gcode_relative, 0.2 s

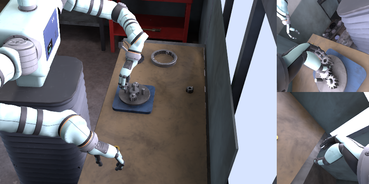R 365 -476 990, 0 0 -100, 99 -11 0, 41, tips 13 12 104, 20 66 105, 5 66 106. L 380 -37 943, 0 -1 -100, 34 94 0, 25, tips 13 -20 104, 21 -58 106, 5 -56 105. Camera 483 -1050 1822, -4 74 -67, 100 5 0

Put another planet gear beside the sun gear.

T1 G91 G1 X0.0 Y0.0 Z0.0 A0.0 B0.0 C0.0 S41.1
T2 G91 G1 X-0.1 Y0.0 Z-1.2 A0.0 B0.0 C0.0 S10.3
